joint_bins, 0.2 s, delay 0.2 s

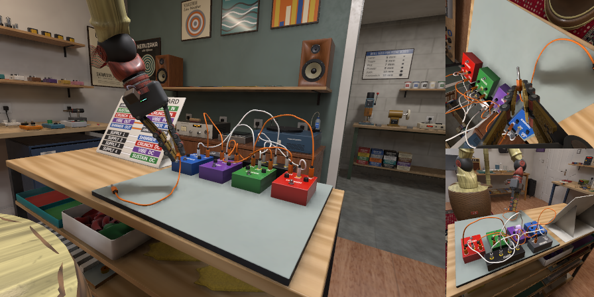R joints -38 25 10 114 -50 38 42, 533 227 121, 35 -32 -88, -53 71 -47, 12. Torso joints 256. Camera 120 -207 253, 81 55 -20, 57 -82 4

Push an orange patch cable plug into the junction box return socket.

118 141 129 104 112 142 176 13 128
